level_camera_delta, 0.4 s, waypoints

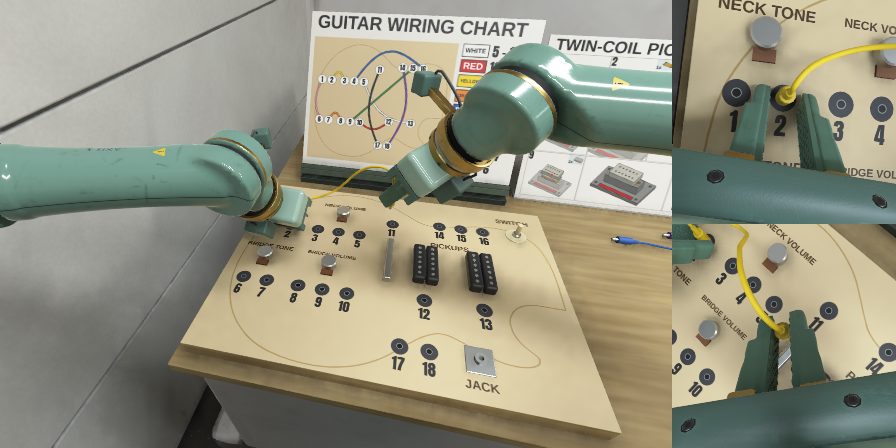R 82 286 378, -39 82 42, 73 0 68, 11. L -81 367 413, 17 82 55, 96 0 -29, 22. Base. Head 2 42. Camera 407, 0 67 74, 100 0 0

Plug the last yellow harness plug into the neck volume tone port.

R500500500500500500489 L495477486 B500500500 E500500
